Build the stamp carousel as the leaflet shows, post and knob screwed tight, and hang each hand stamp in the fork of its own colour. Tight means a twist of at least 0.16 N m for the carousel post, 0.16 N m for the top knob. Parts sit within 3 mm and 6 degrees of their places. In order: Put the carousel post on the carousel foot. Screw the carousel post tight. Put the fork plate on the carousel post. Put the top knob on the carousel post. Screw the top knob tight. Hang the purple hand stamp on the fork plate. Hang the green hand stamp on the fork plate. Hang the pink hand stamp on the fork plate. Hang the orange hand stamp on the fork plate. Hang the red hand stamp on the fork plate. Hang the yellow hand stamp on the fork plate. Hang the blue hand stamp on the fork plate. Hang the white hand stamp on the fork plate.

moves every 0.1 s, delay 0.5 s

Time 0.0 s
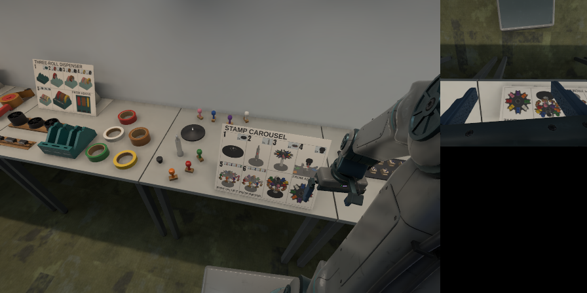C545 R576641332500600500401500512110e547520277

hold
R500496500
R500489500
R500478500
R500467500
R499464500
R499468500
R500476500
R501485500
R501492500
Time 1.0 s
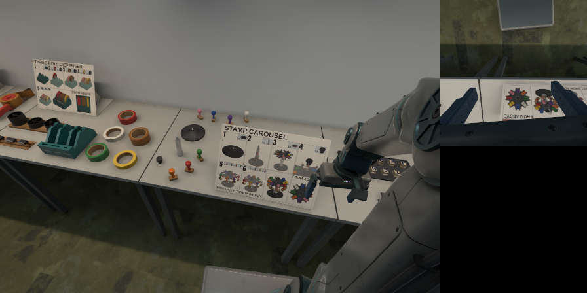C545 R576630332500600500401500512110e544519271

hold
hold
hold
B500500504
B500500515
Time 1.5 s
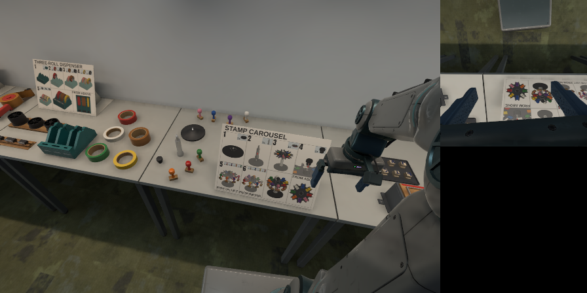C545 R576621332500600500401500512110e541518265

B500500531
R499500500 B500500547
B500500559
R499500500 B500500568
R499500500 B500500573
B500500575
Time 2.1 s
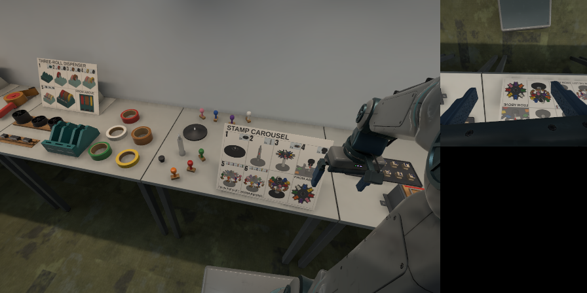C545 R576621332500600500401500512110e541518265

B500500574
B500500570
B500500562
B500500550
B500500536
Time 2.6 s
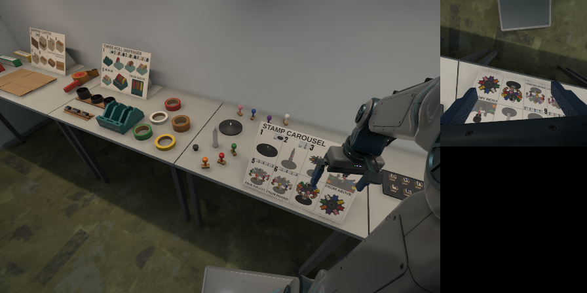C545 R576621332500600500401500512110e541518265

R501500500 B500500521
B502500508
R501500500 B510500500
B522500498
B535500499
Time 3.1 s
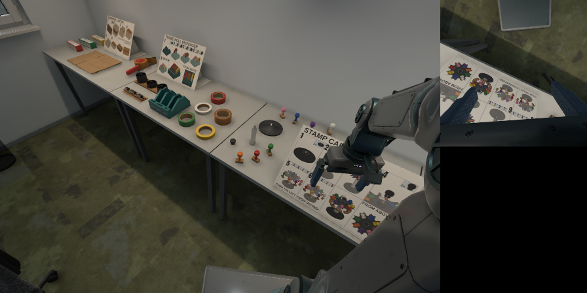C545 R576621332500600500401500512110e541518265

B546500500
B556500500
B562500500
B565500500
B565500500
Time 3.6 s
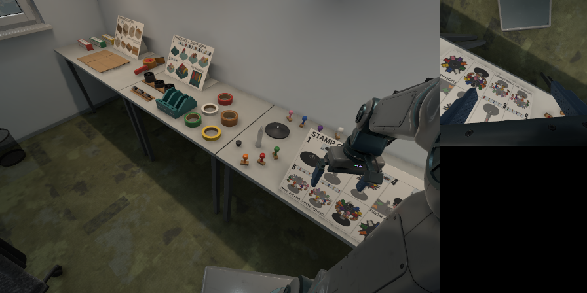C545 R576621333500600500401500512110e541518265

B562500500
B556500500
B548500500
B538500500
B525500500
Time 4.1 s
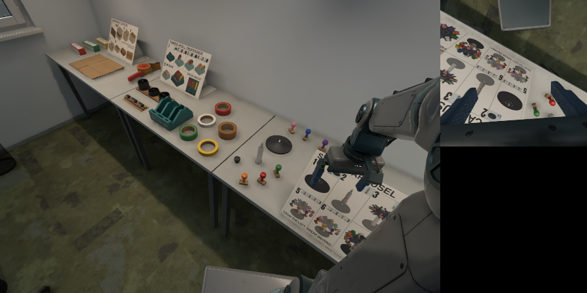C545 R576621332500600500401500512110e540518261

B512500499
B504500494
B505500483
B511500468
R501501501 B517499454
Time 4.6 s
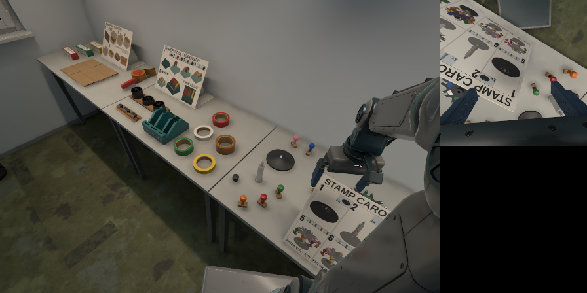C545 R576621332500600499401500512110e541518264

R502500501 B521499442
B524498433
R501500500 B526498428
B527498424
B528498424
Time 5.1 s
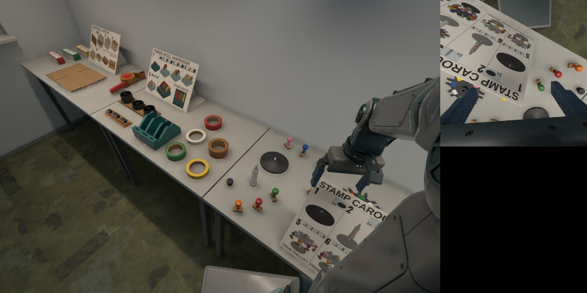C545 R576621332500600500401500512110e541518265

B528498425
B526498430
B523498438
B519499449
B514499461
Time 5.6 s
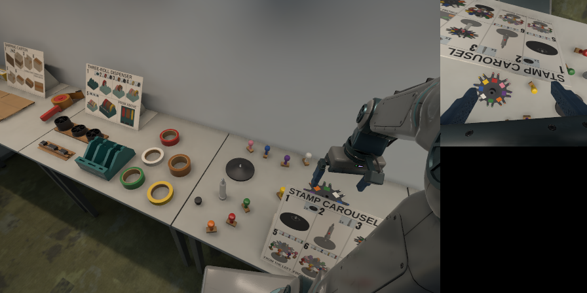C545 R576621332500600500401500512110e541518265

B510499474
R499500499 B505499487
R499500500
hold
hold
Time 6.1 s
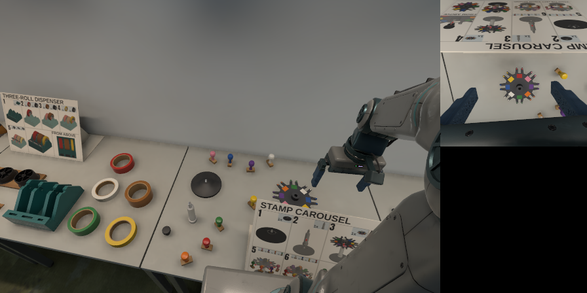C545 R576621332500600500401500512110e541518264

hold
R490502501 B500500500
R478504501500498500500
R462506502500495500500
R451507504500491500500
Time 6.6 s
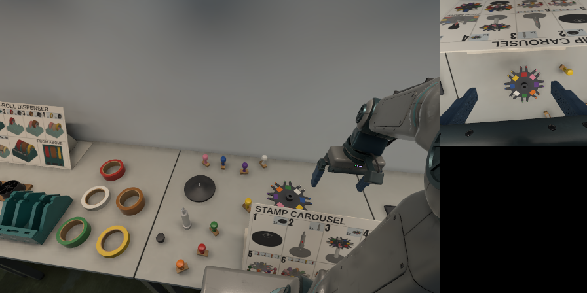C545 R576621332500600500401500512110e541518265

R445509504500485500500
R445509504500480500500
R446510505500475501500
R446512505500472501500
R447514506500471501500
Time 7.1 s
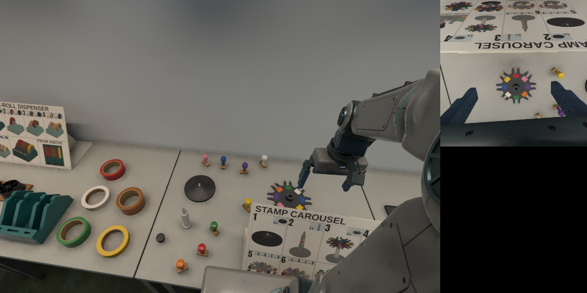C545 R562624333500600500400500505110e538518263

R447516505500470500500
R448518505500469500500
R448519505500469501500
R449521505500469501500
R450523504500469501500
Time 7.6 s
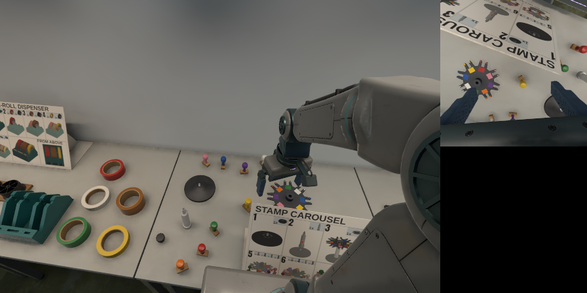C545 R533630336500600500408500461110e537518266

R450524504500469501500
R449523504500469501500
R449523504500469500500
R450524504500469500500
R450523504501471501500
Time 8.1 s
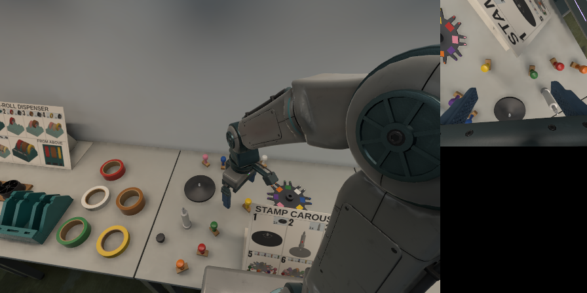C545 R506640338501600499443500418110e534521281

R451522503501474501500
R457522503500479501500
R466522503500485500500
R479519502500492500500
R490514500500496501500
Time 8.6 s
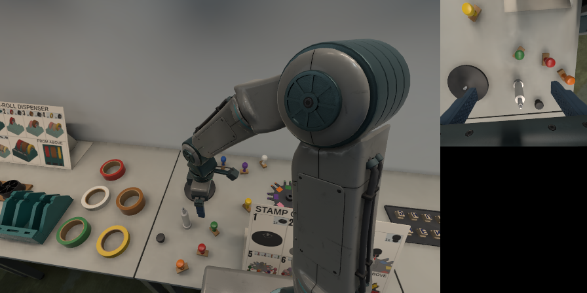C545 R480653340501600500496500400110e525529302

R497507500
R500502500
hold
hold
R501500500500500500460
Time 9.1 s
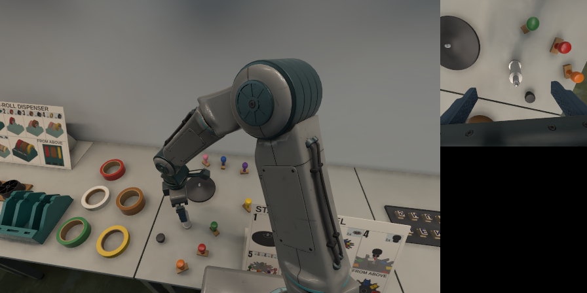C545 R464663342501600499521499402110e515538313

R501502500500500500460
R501504500500500500460
R501506499500500500472
R500506499
R500506499
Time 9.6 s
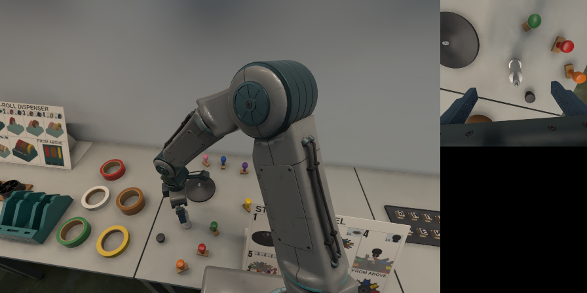C545 R464664342500600500521500402110e515539313

R500506499
R501506499
R501505499
R500505500
R500506500
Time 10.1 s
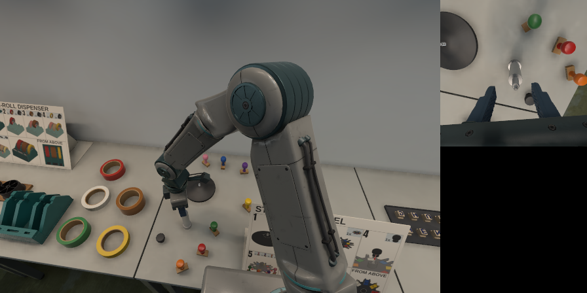C545 R464666341500600500521500402052e514540315

R500506500
R501505499
R501505499
R501505499
R500506499
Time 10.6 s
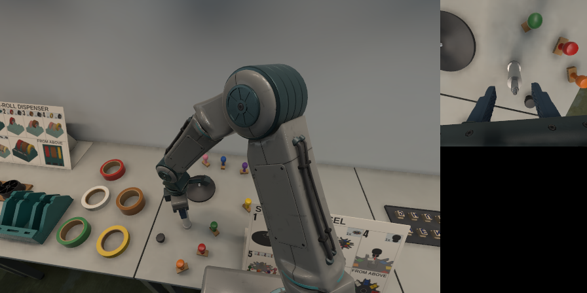C545 R464670341500600499521500402052e512541316

R500506499
R501506500
R501505500
R500505500
R500506500
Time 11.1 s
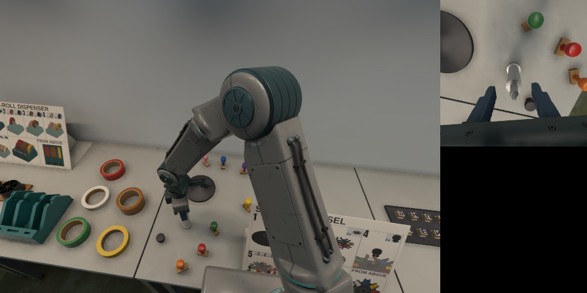C545 R465672341500600500521500402052e511543317

R500506500
R501506500
R501506500
R500506500
R500506500
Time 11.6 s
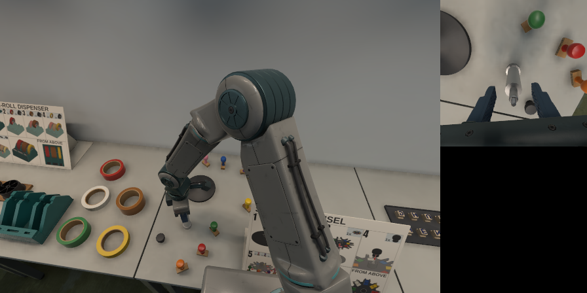C545 R465676341500600500521500402052e509544318

R500506500
R500506500
R500506500
R500505500
hold
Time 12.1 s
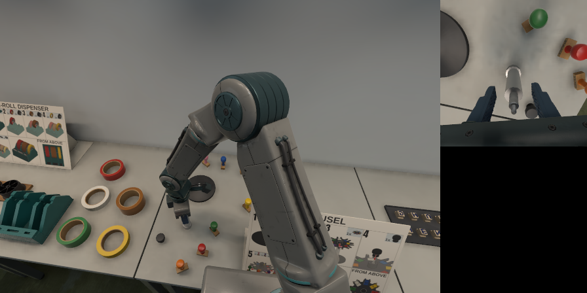C545 R465679341500600500521500402052e508546320

hold
hold
R500500500500500500460
R500500500500500500460
R500500500501500500460
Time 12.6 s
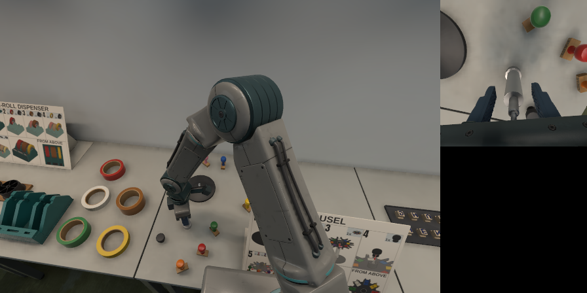C545 R465682341500600500521500402052e506548321

R500500500501500500490
R500500500500500500490
R500500500500500500490
hold
hold
hold
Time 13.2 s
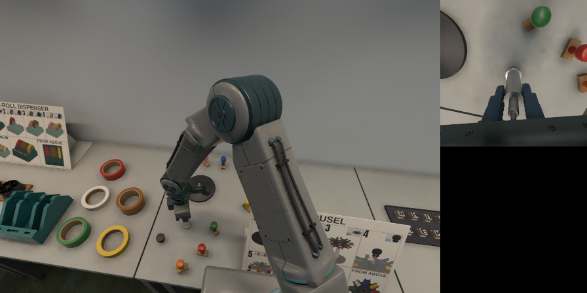C545 R465682341500600500521500402025e506547320

hold
R500490500
R501481501500497500500
R502476507500489500500
R503478514500480500500
R504483523500471500500
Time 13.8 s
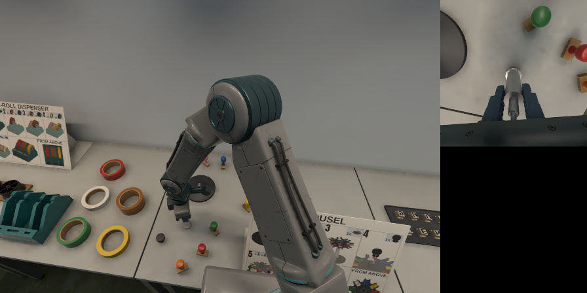C545 R465682341500600500521500402025e506548320

R506488527500465500500
R507491529500462500500
R506492529500462500500
R506492529500462500500
R506492528500461500500
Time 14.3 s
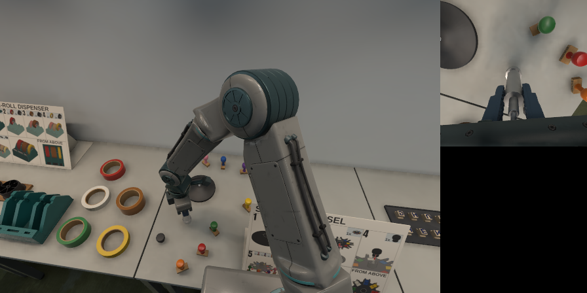C545 R465672345500600500541500409025e515544321

R506493528500461500500
R506493528500461500500
R506493529500462500500
R507493529500462500500
R507493530500463500500
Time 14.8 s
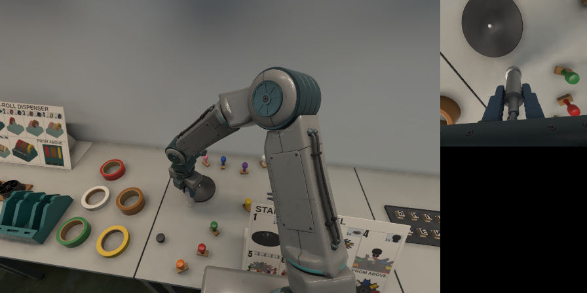C545 R469667361500600500593500462025e527550330

R506494530500465501500
R505502525500474501500
R504510518500484500500
R502513508500492500500
R500512502
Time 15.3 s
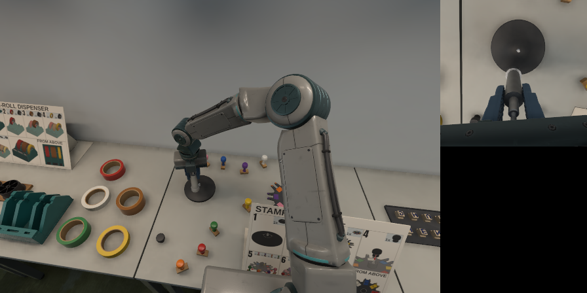C545 R472664375501600500597499524025e536559337

R500507499
R500502499
hold
hold
hold
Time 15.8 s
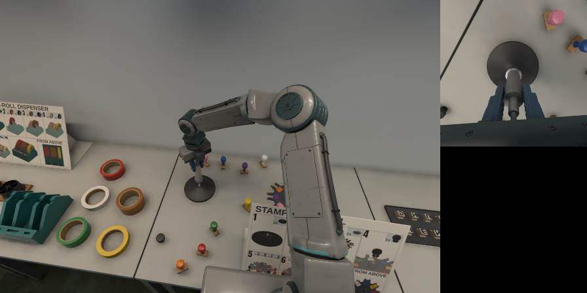C545 R474668385500600500583500555025e539567342

hold
R500500498
R500502496
R500503496
R500504497
R500505499
R500505500
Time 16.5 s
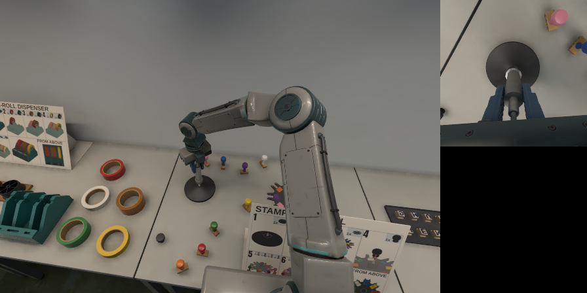C545 R474669384500600500583500555025e538567342

R501505501
R501504500
R501505500
R500505500
R500504500
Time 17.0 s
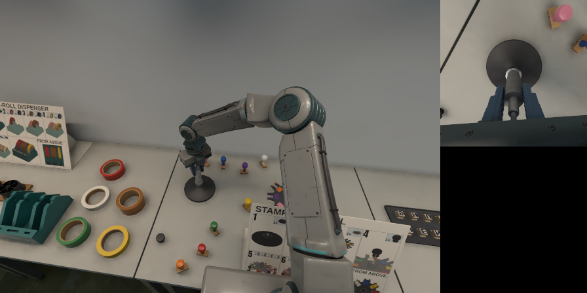C545 R474671383500600500583500555025e538568343

hold
hold
R500501500500523500500
R500501500501545500500
R500501500501555500500e488490494
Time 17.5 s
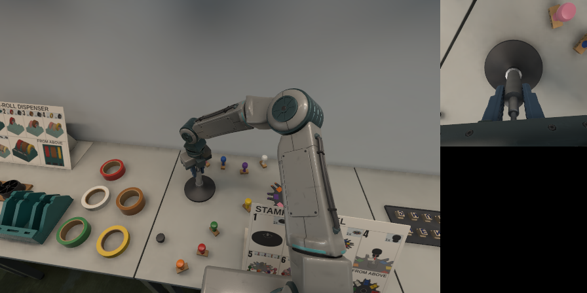C545 R474674383500600500583500555025e538569343

R500501500500556500500e487490494
R500501500500556500500e484489492
R500501500500555500500e483489492
R500501500500555500500e483491492
R500501500500556499500e482491492
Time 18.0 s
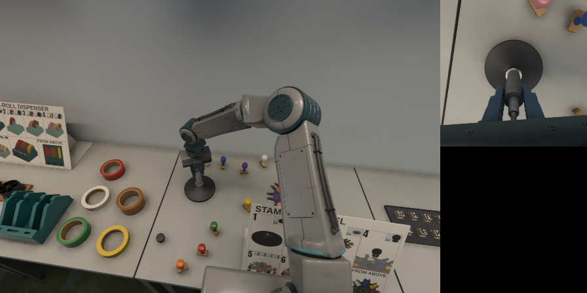C545 R474674383500600500600500497025e534566342

R500501500500556500500
R500501500500556500500
R500501500500556499500
R500501500500556499500
R500501500500555500500
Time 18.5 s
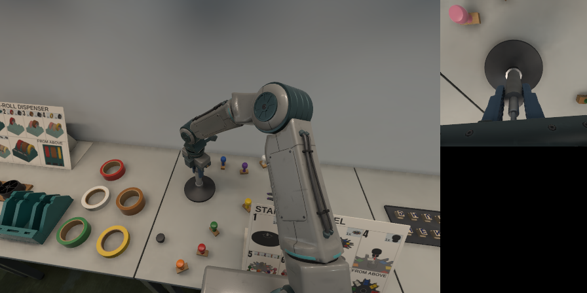C545 R474674383500600500550500413025e526561338

R500501500500555500500
R500501500500556500500
R500501500500556500500
R500501500500555500500
R500501500500555500500
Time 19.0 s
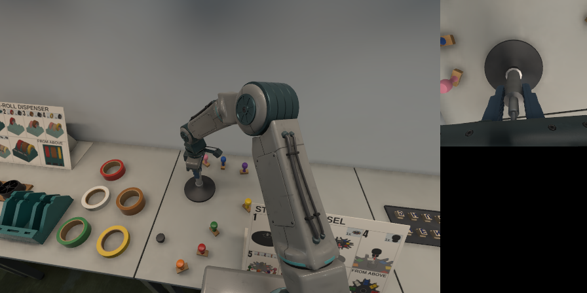C545 R474674383500600500462500408025e517557333

R500501501500556500500
R500501501500556500500
R500501501500555500500
R500501500500555500500
R500501500500556500500
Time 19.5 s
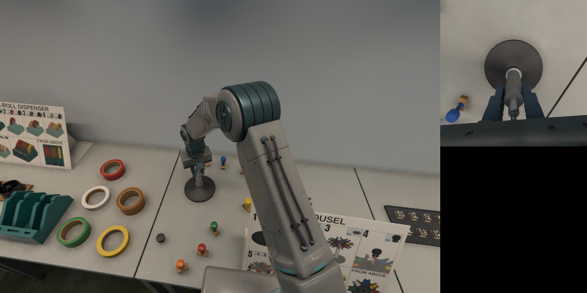C545 R474674383500600500400500494025e507555328

R500501500500556500500
R500501500500556500500
R500501500500555500500
R500501500500555500500
R500501500500555500500
